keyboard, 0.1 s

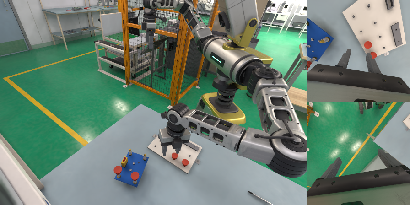R -14 288 952, 0 100 0, 21 0 -98, 110. L 103 551 385, -1 100 -1, 98 1 21, 46. Base. Camera 647, 3 61 79, 100 -6 0

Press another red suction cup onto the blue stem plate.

L> d7 f12 w5
